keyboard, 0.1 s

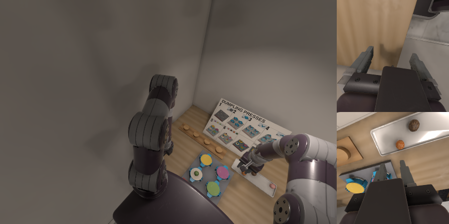R 433 789 250, -1 100 0, 66 1 -75, 36. L -21 782 330, 0 100 0, -67 0 -74, 94. Base. Camera 885, 0 76 65, 100 0 0

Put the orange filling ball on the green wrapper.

R> d8 f8 w1 q1
